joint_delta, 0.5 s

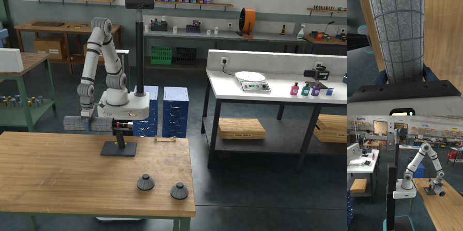R joints 16 18 130 0 32 -103, 435 -108 158, 0 0 -100, 100 -5 0, 79. Torso joints 613. Base. Camera 1782 263 948, -88 7 -47, 5 100 5

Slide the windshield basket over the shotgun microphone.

R482497504502500516493 B500500500
